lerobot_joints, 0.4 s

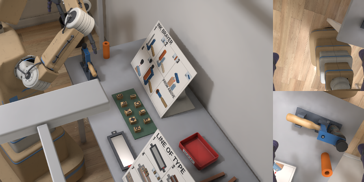R joints 137 11 -106 90 -84 42 75, 386 -139 200, 0 0 -100, 0 100 0, 126, tips 0 -74 146, 0 74 147. L joints 142 6 -111 83 -84 49 -109, 390 126 228, 0 0 -100, 0 -100 0, 126, tips 0 75 146, 0 -74 147. Torso joints 380. Base. Camera -327 -1237 1266, 48 48 -74, 74 -68 4
{"right_j1.pos": 137.1, "right_j2.pos": 10.6, "right_j3.pos": -106.3, "right_j4.pos": 89.8, "right_j5.pos": -83.8, "right_j6.pos": 42.4, "right_j7.pos": 75.3, "right_grip.pos": 100, "right_thumb_x.pos": 0.0, "right_thumb_y.pos": -74.4, "right_thumb_z.pos": 146.1, "right_index_x.pos": 0.0, "right_index_y.pos": 73.6, "right_index_z.pos": 146.7, "left_j1.pos": 141.9, "left_j2.pos": 5.7, "left_j3.pos": -110.7, "left_j4.pos": 82.7, "left_j5.pos": -83.7, "left_j6.pos": 49.0, "left_j7.pos": -109.4, "left_grip.pos": 100, "left_thumb_x.pos": 0.0, "left_thumb_y.pos": 74.6, "left_thumb_z.pos": 146.0, "left_index_x.pos": 0.0, "left_index_y.pos": -74.1, "left_index_z.pos": 146.5, "t1.pos": 380.0, "forward.pos": 0.0, "left.pos": 0.0, "turn_left.pos": 0.0}

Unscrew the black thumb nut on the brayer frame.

{"right_j1.pos": 137.1, "right_j2.pos": 10.7, "right_j3.pos": -106.3, "right_j4.pos": 89.9, "right_j5.pos": -83.7, "right_j6.pos": 42.4, "right_j7.pos": 75.3, "right_grip.pos": 100, "right_thumb_x.pos": 0.0, "right_thumb_y.pos": -74.4, "right_thumb_z.pos": 146.1, "right_index_x.pos": 0.0, "right_index_y.pos": 73.6, "right_index_z.pos": 146.8, "left_j1.pos": 141.9, "left_j2.pos": 5.6, "left_j3.pos": -110.8, "left_j4.pos": 82.6, "left_j5.pos": -83.8, "left_j6.pos": 49.1, "left_j7.pos": -109.5, "left_grip.pos": 100, "left_thumb_x.pos": 0.0, "left_thumb_y.pos": 74.6, "left_thumb_z.pos": 146.0, "left_index_x.pos": 0.0, "left_index_y.pos": -74.1, "left_index_z.pos": 146.5, "t1.pos": 380.0, "forward.pos": 3.4, "left.pos": -4.7, "turn_left.pos": 1.3}
